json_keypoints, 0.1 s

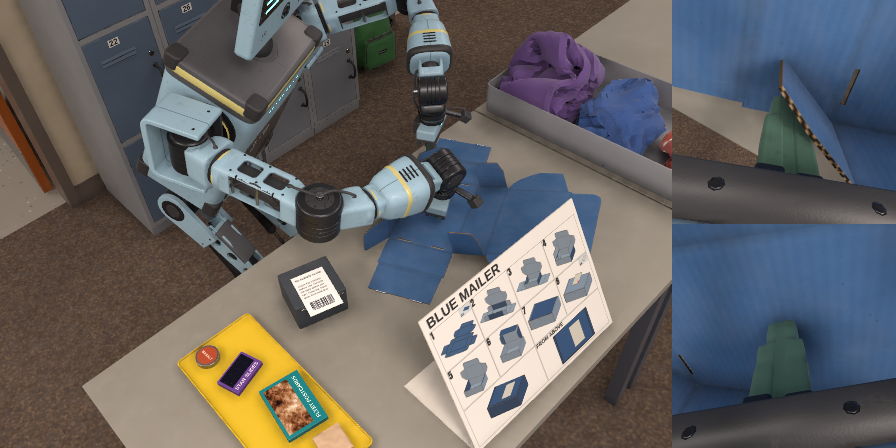R 563 -12 16, -15 28 -95, 4 -96 -29, 0. L 489 169 35, -1 0 -100, 0 -100 0, 0. Base. Camera 881 -1135 1188, -33 61 -72, 92 39 -9
{"right": {"points": [581.0, -45.5, 129.8, 562.8, -2.3, 18.9, 563.6, -21.5, 13.1]}, "left": {"points": [489.6, 168.6, 154.5, 489.0, 158.7, 34.5, 488.9, 178.7, 34.5]}, "base": [0.0, 0.0, 0.000]}

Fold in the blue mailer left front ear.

{"right": {"points": [581.0, -46.1, 119.0, 561.6, -4.1, 7.8, 562.4, -23.3, 2.2]}, "left": {"points": [509.7, 139.4, 168.3, 509.3, 129.2, 48.3, 509.2, 149.2, 48.3]}}
